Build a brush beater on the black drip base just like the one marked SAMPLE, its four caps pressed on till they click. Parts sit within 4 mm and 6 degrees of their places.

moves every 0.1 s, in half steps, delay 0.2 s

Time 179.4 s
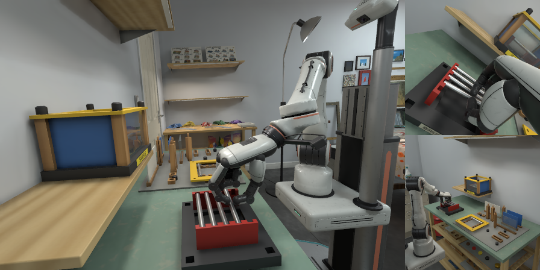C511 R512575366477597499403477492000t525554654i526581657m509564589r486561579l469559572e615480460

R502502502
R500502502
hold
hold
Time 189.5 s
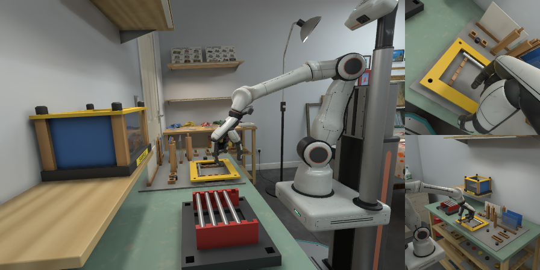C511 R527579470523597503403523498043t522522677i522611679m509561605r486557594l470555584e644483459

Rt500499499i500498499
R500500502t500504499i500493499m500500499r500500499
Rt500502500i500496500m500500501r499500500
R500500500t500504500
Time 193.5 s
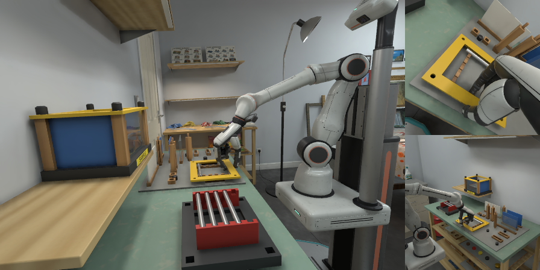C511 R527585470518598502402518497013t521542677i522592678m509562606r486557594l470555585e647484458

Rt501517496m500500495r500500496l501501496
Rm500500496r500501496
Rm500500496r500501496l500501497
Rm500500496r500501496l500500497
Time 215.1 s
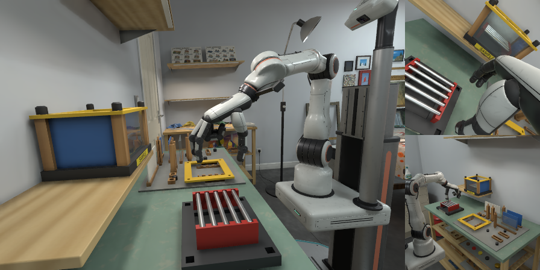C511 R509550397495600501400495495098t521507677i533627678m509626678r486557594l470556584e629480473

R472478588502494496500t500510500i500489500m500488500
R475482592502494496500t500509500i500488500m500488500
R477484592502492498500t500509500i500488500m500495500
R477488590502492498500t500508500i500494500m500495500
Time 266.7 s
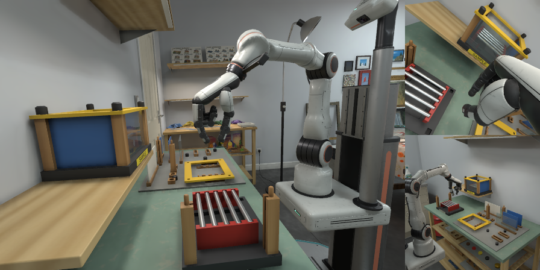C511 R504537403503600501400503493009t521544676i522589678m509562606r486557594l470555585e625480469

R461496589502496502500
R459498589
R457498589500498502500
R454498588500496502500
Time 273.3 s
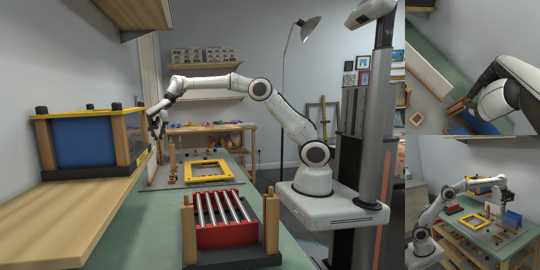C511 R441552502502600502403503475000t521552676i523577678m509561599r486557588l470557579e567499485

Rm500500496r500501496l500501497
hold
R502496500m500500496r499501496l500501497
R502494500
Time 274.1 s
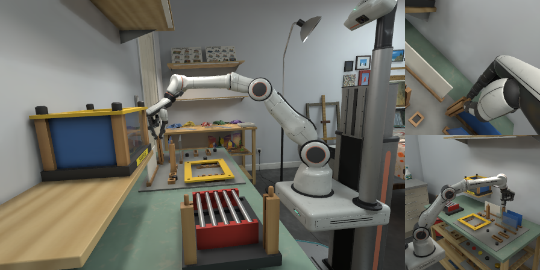C511 R441551503502600502403503475000t521552676i523577679m509562590r486559580l469559573e567499485

R502482500
R502482500
R502482498
R502484498
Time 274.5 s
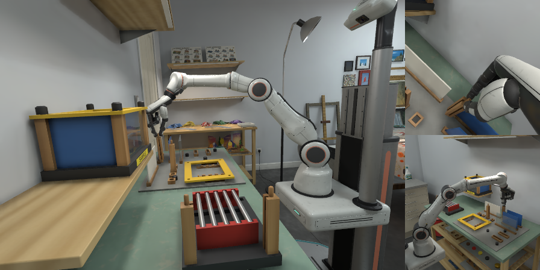C511 R441548503502600502403503475000t521552676i523577679m509564589r486560580l469559572e566500485

hold
hold
hold
hold
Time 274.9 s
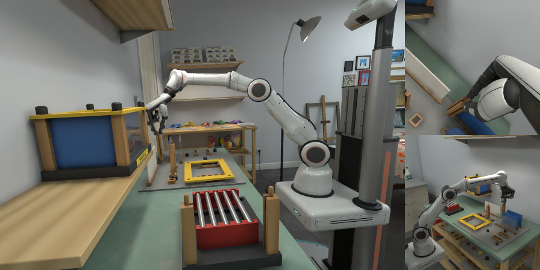C511 R441546502502600502403503475000t521552676i523577679m509564589r486560580l469559572e566500485

hold
R502498502
hold
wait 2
R511494491
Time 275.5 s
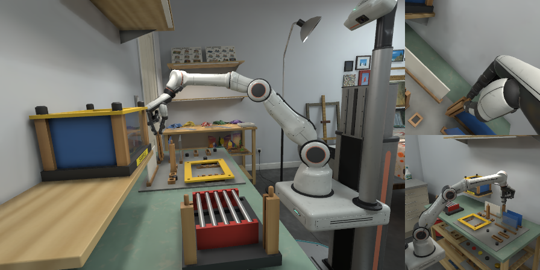C511 R441546503502600502403503475000t521552676i523577679m509564589r486560580l469559572e566500485

R525490482
R538484473502502502500
R550482468502504502500
R564484467500504500500
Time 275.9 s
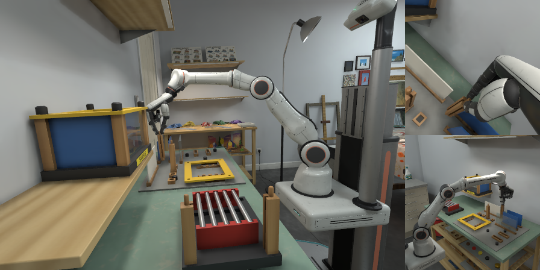C511 R445545500502600502403502475000t521552676i523577679m509564589r486560580l469559572e571495483

R572486473500504500500
R577488478500504500500
R577488480500504500500
R574492476500506498500
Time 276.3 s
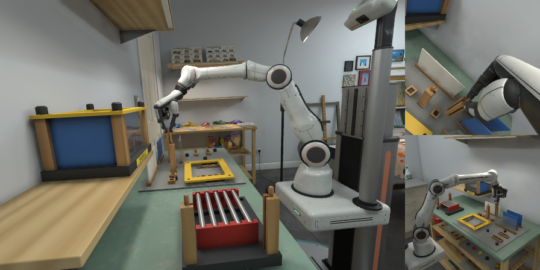C511 R458542494501600502402501478000t521552676i523577679m509564589r486560580l469559572e584488478

R570494467498506498500
R559494454500506500500
R550496442500506498500
R539496433500504498500
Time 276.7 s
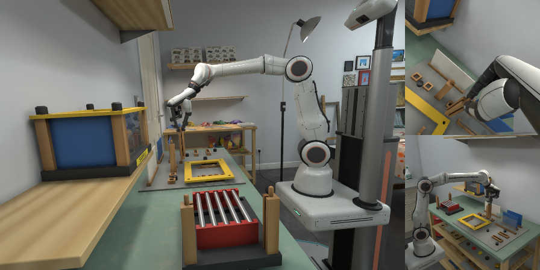C511 R473541488500600502401500483000t521552676i523577679m509564589r486560580l469559572e601481471

R531498430500504498500
R521498426500504500500
R512498423498504500500
R508496421498506500500
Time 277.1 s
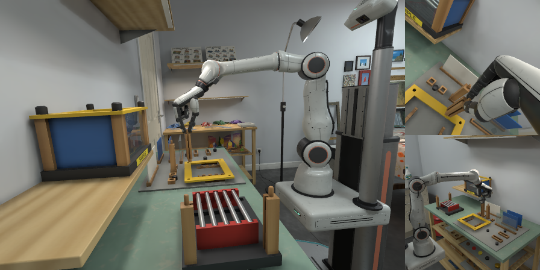C511 R481541471500600502401500487000t521552676i523577679m509564589r486560580l469559572e616480465

R506498421498506500500
R504496421498506502500
R504498423498506502500
R504496423498506502500
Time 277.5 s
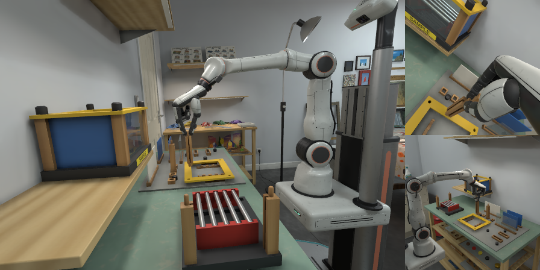C511 R482541454499600501400499492000t521552676i523577679m509564589r486560580l469559572e620480465

R506498421498506500500
R506500423498506500500
R504500423498504502500
R504500423498502502500
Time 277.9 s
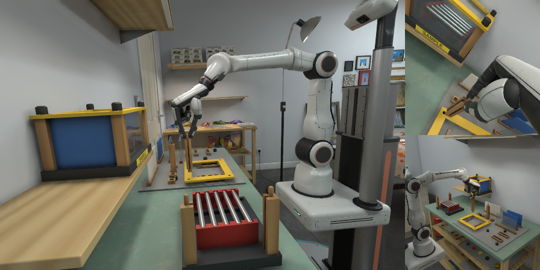C511 R482540437499600501400499497000t521552676i523577679m509564589r486560580l469559572e620480465

R504498423
R502498422498500500500
R502500422
R500502422
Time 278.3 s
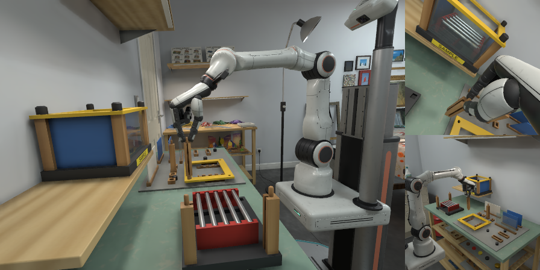C511 R483540420498600501400498499000t521552676i523577679m509564589r486560580l469559572e617479464

R498500422498500500500
R498502424
R500506426
R499510438
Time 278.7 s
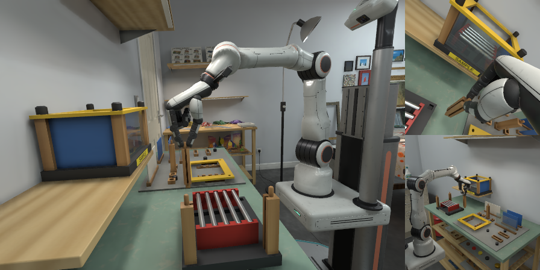C511 R482541402498600501400498499000t521552676i523577679m509564589r486560580l469559572e611480461

R501514454
R502518474
R501520490
R502514500
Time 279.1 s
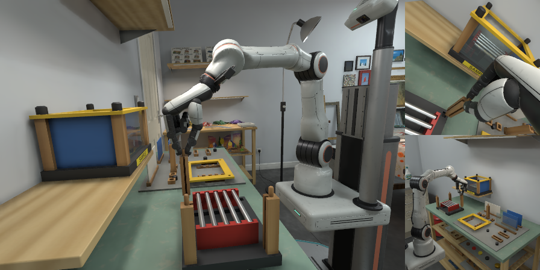C511 R482544391498600501400498499000t521552676i523577679m509564589r486560580l469559572e607481457

hold
hold
hold
hold
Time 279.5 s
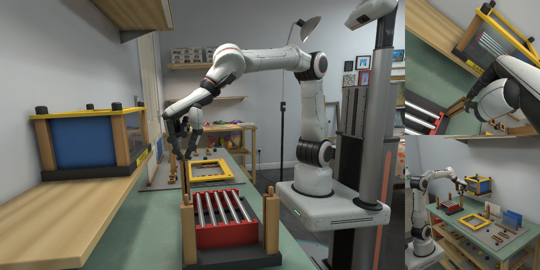C511 R482546391498600500400498499000t521552676i523577679m509564589r486560580l469559572e607481457

hold
Rt502512496r499501499
R500498504
hold
hold
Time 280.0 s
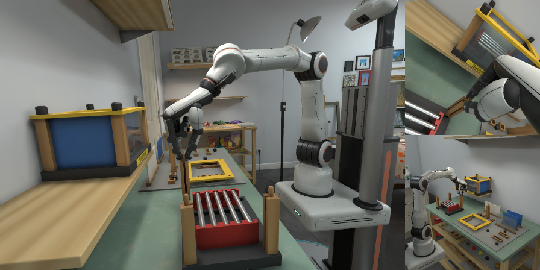C511 R482546391498600500400498499000t521552676i523577679m509564589r486561580l469559572e607481457

hold
hold
R502500504
R502502506
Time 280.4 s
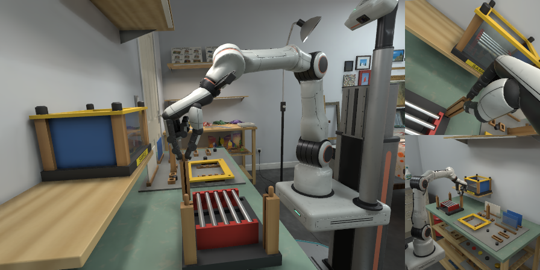C511 R482546391498600500400498499000t521552676i523577679m509564589r485561580l469559572e607481458

R502502506
hold
hold
hold
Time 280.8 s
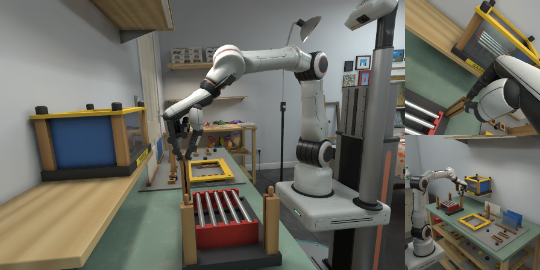C511 R482547391498600500400498499000t521552676i523577679m509564589r485561580l469559572e607481458

hold
R502498502
hold
R502500502
hold
R502500502
R502500502
R502502502
R502502502
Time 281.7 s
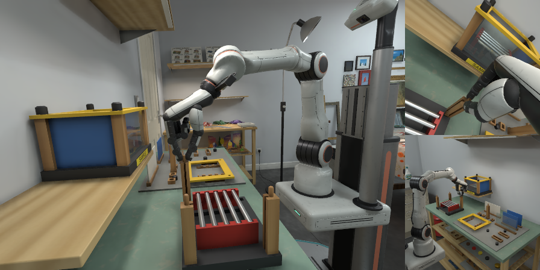C511 R482548391498600500400498499000t521552676i523577679m509564589r485561580l469559572e607481458

R502504502
R500504502
R500506502
R502506504
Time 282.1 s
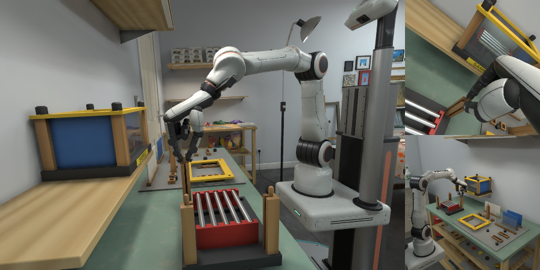C511 R482549391498600500400498499000t521552676i523577679m509564589r485561580l469559572e607481458

R502506504
R502504502
R500504502
hold
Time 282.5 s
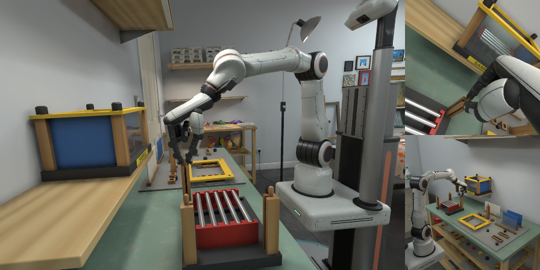C511 R482550391498600500400498499000t521552676i523577679m509564589r485561580l469559572e607481458

R502500502
R502500502
R502500502
hold
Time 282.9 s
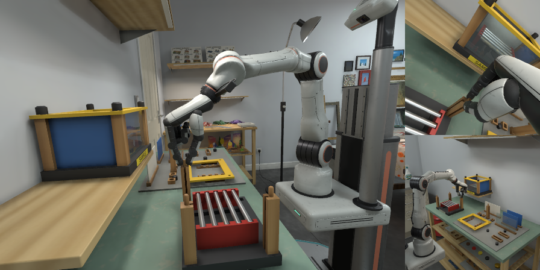C511 R482551391498600500400498499000t521552676i523577679m509564589r485561580l469559572e607481458

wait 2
Rt501506498i501494498
Rt500501500i500499500
Rt500499500i500501500
Rt500499500i500501500
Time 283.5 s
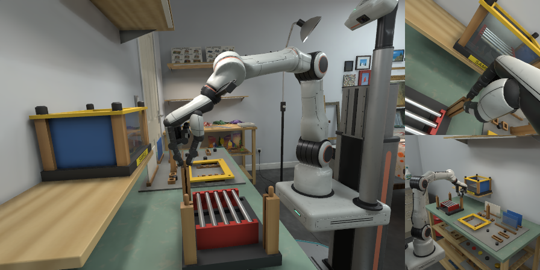C511 R482551391498600500400498499000t521551676i523578679m509564589r485561580l469559572e607481458

Rt500498500i500502500
Rt500498500i499503500
Rt500492500i498514501m500498506r500498505l500498504
Rt500494500i498511500m500499506
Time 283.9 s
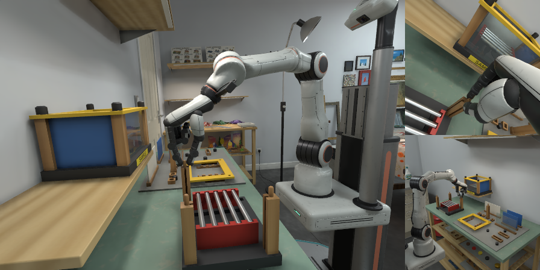C511 R482551391498600500400498499001t521549677i523579679m509564589r485561580l469559572e607481458

Rt500497500i499505499m500499510r501496506l501496505
Rt500501500i500500499r500499507l501498506
Rm499501505r500499506
Rm499500503r500501505l500501504
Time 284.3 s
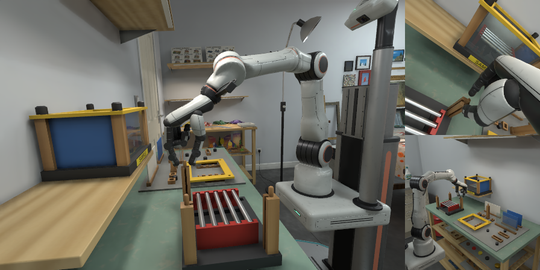C511 R482551391498600500400498499011t521543677i522589678m509562599r486557587l469555579e607481458

Rm500500503r500500503l501500503
Rm500500503r500500503
Rm500500503
Rl500500501
hold
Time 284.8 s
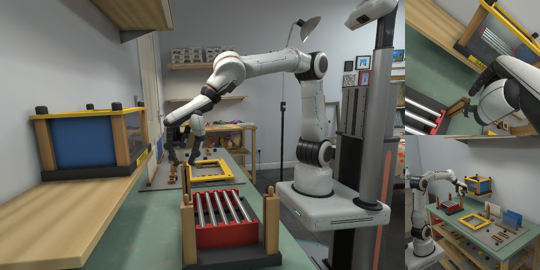C511 R482551391498600500400498499010t521544677i522589678m509562605r486557594l470555584e607481458

R502490502
R502476502
R501460512
R498450530
R494452555
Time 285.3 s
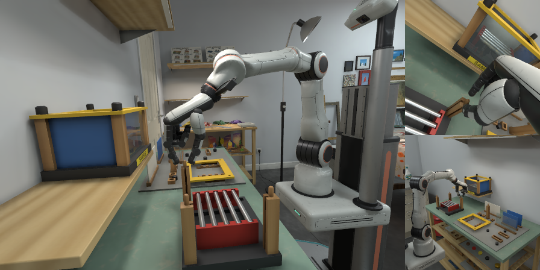C511 R482548391498600500400498499010t521544677i522589678m509562605r486557594l470555585e608480458

R492466575500502500500
R489482589502504498500
R487490593502508498500
R483496594500510498500
